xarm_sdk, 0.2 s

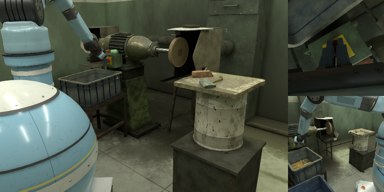R 1056 -168 632, 68 -32 -66, 66 66 36, 10. Camera -789 -436 964, 95 -1 -32, -2 -100 -2
arm.set_servo_cartesian([1055.7, -167.8, 632.3, 151.5, 41.2, 115.2])
arm.set_gripper_position(90)

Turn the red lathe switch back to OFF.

arm.set_servo_cartesian([1055.0, -169.1, 630.3, 163.7, 44.0, 123.5])
arm.set_gripper_position(0)
